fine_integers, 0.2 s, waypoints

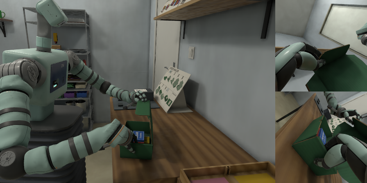R 475 -220 846, 35 21 -92, 10 96 25, 10, tips 10 28 104, 13 50 104, 2 51 104. L 521 -29 977, 43 -86 -28, 9 35 -93, 0, tips 15 -47 100, 18 -60 105, 4 -58 106. Camera 490 -896 1276, 0 96 -27, 100 1 2
47546,-22003,84606,1983,27748,3343,1026,1010,2751,10404,1333,4958,10405,173,5117,10450,52108,-2915,97719,-2477,22100,-15656,0,1478,-4716,10046,1844,-5983,10460,375,-5758,10557

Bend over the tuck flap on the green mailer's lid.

47546,-22511,87606,1703,27394,3030,3291,1157,1788,10363,1723,6286,10476,222,6124,10459,52262,-2983,97161,-2513,22222,-15555,0,1382,-6408,8944,1753,-4402,10014,418,-4111,9896
